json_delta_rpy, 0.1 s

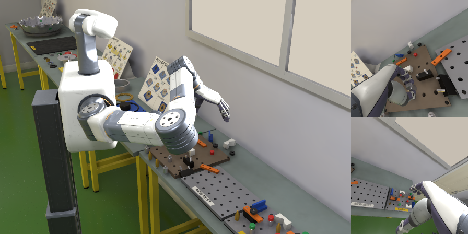R 461 -150 454, 0 0 -100, 100 0 0, 96, tips 15 -12 123, 21 106 124, 4 106 125, -13 107 122, -28 104 102. L 402 253 92, 3 2 -100, -80 -60 -3, 15, tips 15 -32 123, 23 -62 125, 6 -62 125, -10 -42 56, -22 -41 51. Base. Camera 133 -1459 1126, 14 88 -44, 99 -16 -1

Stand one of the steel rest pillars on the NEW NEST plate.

{"left": {"position": {"x": 9.1, "y": -19.9, "z": -0.8}, "rotation": {"roll": -0.2, "pitch": 0.0, "yaw": -2.9}, "grip": 0.01}}
